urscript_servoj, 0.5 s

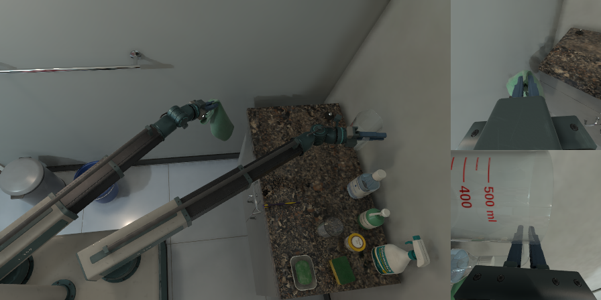R joints 65 219 217 -103 -36 -166, 368 -1160 1173, -18 -98 13, -3 14 99, 11. L joints -50 174 167 0 -30 -1, 661 -555 1021, 55 -66 -51, -77 -64 0, 9. Torso joints 655. Camera -75 -443 2075, 43 -12 -90, -12 -99 7
servoj([1.1274, 0.219, 0.217, -1.7993, -0.6352, -2.9054]) # right
rq_move(220) # right
servoj([-0.8690, 0.174, 0.167, 0.0051, -0.5318, -0.0099]) # left
rq_move(228) # left
set_torso([0.655])

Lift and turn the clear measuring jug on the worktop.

servoj([1.1272, 0.220, 0.217, -1.8010, -0.6356, -2.9039]) # right
rq_move(255) # right
servoj([-0.8691, 0.174, 0.167, 0.0062, -0.5321, -0.0105]) # left
rq_move(242) # left
set_torso([0.641])
